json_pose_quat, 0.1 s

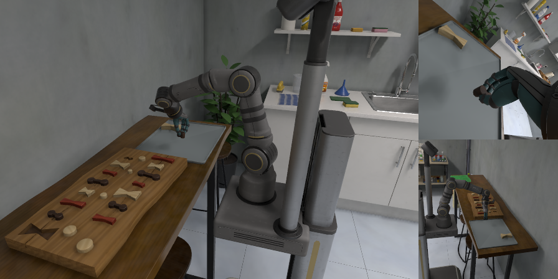R 413 -149 89, 3 -1 -100, -31 -95 0, 9, tips 13 30 104, 20 52 105, 5 52 105. Base. Camera -6 864 580, 25 -87 -43, -96 -28 1
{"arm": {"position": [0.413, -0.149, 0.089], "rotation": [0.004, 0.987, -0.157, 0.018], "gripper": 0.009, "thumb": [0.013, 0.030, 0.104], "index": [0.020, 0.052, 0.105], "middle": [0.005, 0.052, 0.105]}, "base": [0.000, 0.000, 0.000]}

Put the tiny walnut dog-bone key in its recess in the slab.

{"arm": {"position": [0.461, -0.091, 0.088], "rotation": [0.004, 0.992, -0.118, 0.034], "gripper": 0.000, "thumb": [0.015, 0.043, 0.099], "index": [0.019, 0.045, 0.102], "middle": [0.004, 0.046, 0.102]}}
